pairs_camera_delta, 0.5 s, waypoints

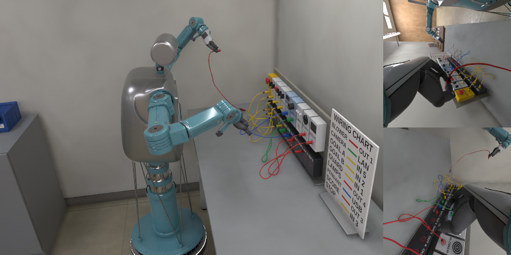R 251 16 1499, 73 58 36, -9 -43 90, 15, tips 17 26 106, 17 68 108, 6 43 74. L 157 -443 2019, 73 62 28, 4 -44 90, 2, tips 18 -34 106, 19 -57 108, 6 -45 62. Base. Camera 921, -9 -89 -44

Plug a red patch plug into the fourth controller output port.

R: position x=+0 y=+1 z=+1 rotation rx=-0.2 ry=+0.1 rz=-0.2 grip=+1 thumb thumb_x=+0 thumb_y=+0 thumb_z=+0 index index_x=+0 index_y=+0 index_z=+0 middle middle_x=+0 middle_y=+0 middle_z=-1 | L: position x=-23 y=-22 z=-90 rotation rx=+0.5 ry=+5.9 rz=+3.4 grip=-2 thumb thumb_x=+1 thumb_y=-8 thumb_z=-4 index index_x=+1 index_y=+8 index_z=-5 middle middle_x=+0 middle_y=+0 middle_z=+0 | base forward=+0 left=-1 turn_left=+0.0
